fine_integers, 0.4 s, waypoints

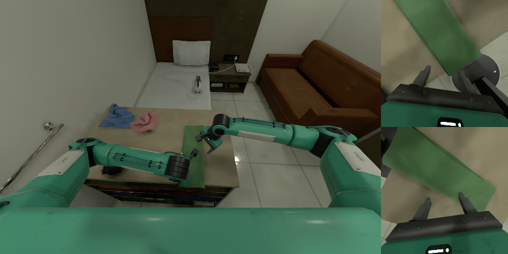R 501 -79 898, 8 24 -97, 78 59 21, 70. L 350 40 895, 25 0 -97, -75 -63 -20, 70. Base. Head 0 50. Camera 132 -1 1505, 64 0 -77, 0 -100 0
50141,-7867,89777,-13429,-27764,-3952,6998,35010,3991,89494,-27166,13024,-3514,6987,0,0,0,-4,8718

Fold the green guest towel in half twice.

42132,-7781,89018,-17668,-26034,-7401,6998,33456,5021,88824,-23246,17747,-6760,6987,0,7,-4,-4,8715
